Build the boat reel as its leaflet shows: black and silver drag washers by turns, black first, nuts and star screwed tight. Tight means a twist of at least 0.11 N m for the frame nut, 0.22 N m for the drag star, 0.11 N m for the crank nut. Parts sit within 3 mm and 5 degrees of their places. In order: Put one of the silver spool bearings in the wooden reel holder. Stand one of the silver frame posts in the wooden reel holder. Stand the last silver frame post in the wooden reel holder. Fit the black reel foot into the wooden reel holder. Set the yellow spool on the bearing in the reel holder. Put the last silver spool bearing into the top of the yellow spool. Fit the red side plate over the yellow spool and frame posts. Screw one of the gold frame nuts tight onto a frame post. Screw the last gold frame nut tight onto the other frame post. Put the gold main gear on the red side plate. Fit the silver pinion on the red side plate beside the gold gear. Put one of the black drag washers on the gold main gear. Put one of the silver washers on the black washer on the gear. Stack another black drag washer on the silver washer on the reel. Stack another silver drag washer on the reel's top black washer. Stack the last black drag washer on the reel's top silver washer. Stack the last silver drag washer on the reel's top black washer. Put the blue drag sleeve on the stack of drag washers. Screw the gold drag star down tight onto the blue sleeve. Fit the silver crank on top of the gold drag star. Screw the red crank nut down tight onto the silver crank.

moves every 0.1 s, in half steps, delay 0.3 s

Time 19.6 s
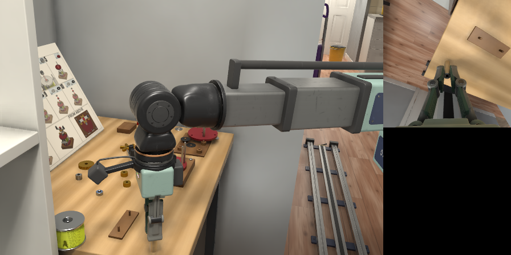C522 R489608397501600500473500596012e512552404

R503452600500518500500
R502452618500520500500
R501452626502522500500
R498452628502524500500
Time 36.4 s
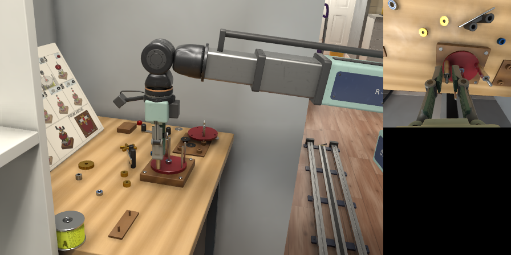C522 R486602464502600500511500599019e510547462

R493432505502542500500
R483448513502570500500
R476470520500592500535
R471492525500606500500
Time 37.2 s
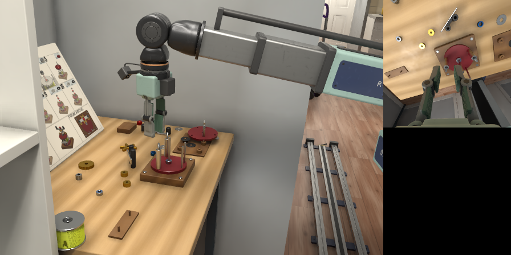C522 R483588467502600500561499580036e506535464

R474518522502612502500
R476520522502612502500
R476522522500614502500
R476524522500614502500
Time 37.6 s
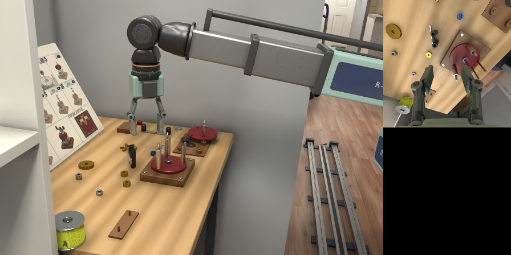C522 R477591471502600500599499514054e500537469

R476526522500614500500
R476526522500612500500
R474528522500606500500
R477526518500588502500
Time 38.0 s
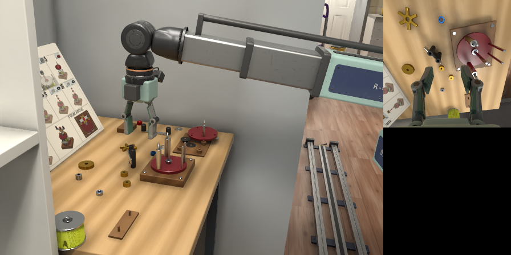C522 R473594474500600499589499455054e497540472

R481522515502564500500
R490512508502538500500
hold
hold
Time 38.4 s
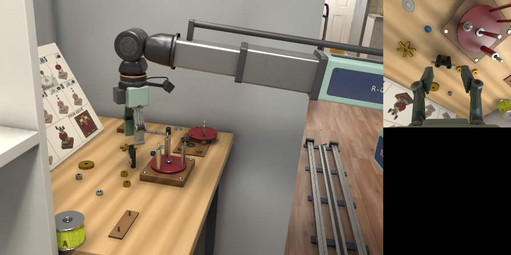C522 R468599478500600499544499410054e493544475

R500500500
hold
hold
R500506500500496500500
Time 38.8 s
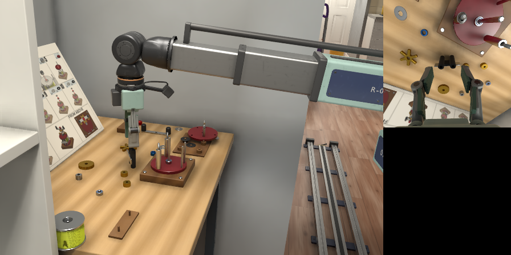C522 R467601480500600500528500404054e492545476

R500514500500494500500
R498528500
R498538500
R498536500
R500524500
R500510500
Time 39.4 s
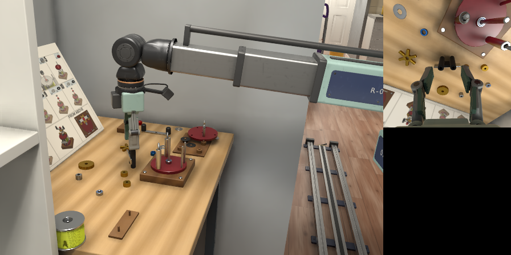C522 R467603479500600500531500405054e492547476

R500504500500500502479
hold
hold
hold
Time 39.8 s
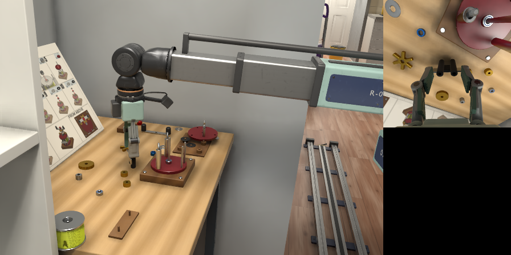C522 R467608479500600500531500405054e492551476

hold
hold
R500500500500500500492
hold
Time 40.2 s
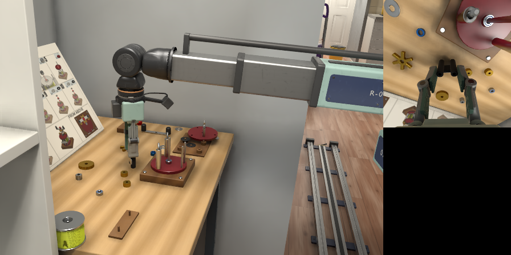C522 R467608479499600500531500405038e492552476

R500496500
R500480500500498500500
R502458500500490500500
R506432499500468500500
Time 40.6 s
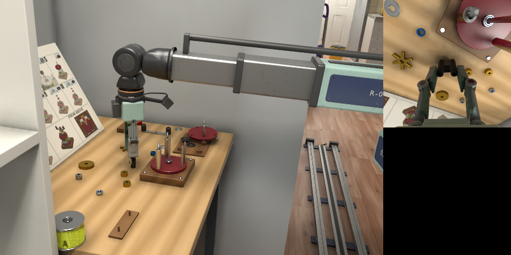C522 R467608479499600500531500405038e492552476

R514414498500442498500
R521410494500418498500
R528416491500404498500
R534432490500396500500
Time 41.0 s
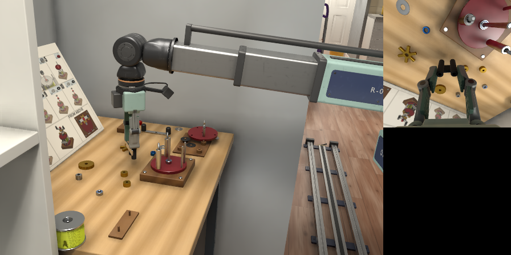C522 R467600479499600500542500409038e492546476

R541444489500394500500
R547456486500394500500
R549464484500394498500
R552474483500394498500
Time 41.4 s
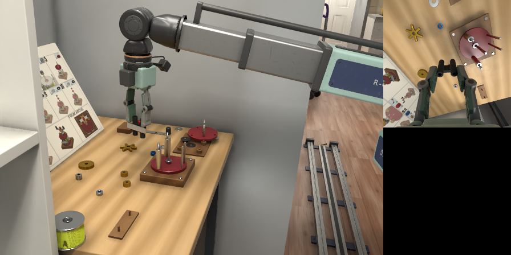C522 R473585478500600500585500447038e496533474

R553482485500394498500
R556488483500394500500
R558494484498394500500
R556504481498394500500
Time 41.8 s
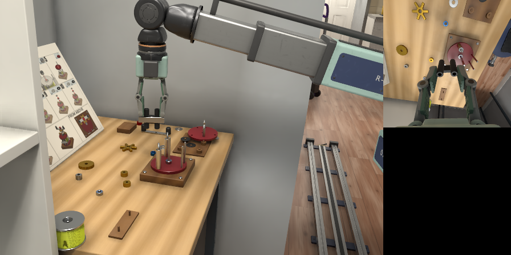C522 R482579475500600500600500509038e505528472

R556512481500394498500
R556520483500398500500
R553524485500408500500
R542528491500432500500
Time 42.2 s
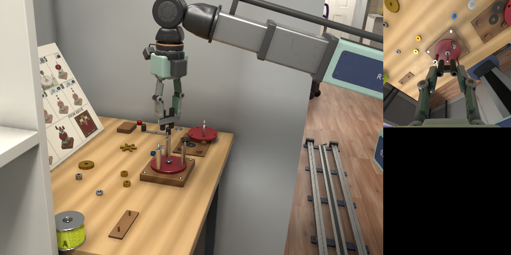C522 R492579472500600499573500568038e515527470

R525528494500456500500
R513520498500478498500
hold
hold
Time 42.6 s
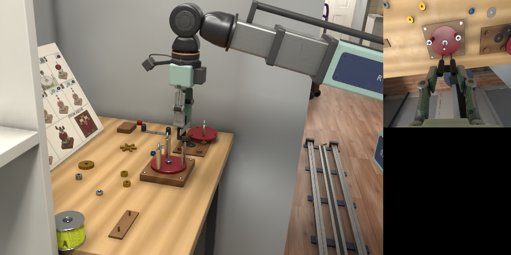C522 R501583470500600500530500595038e524530467

hold
R500500498
R501502496500500502500
R501504496
R501504496
R498504498
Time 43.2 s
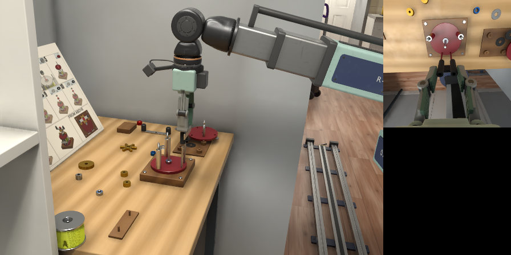C522 R502585470501600500524500597038e525533467

R500506498
R500510500
R500512500
R500514500
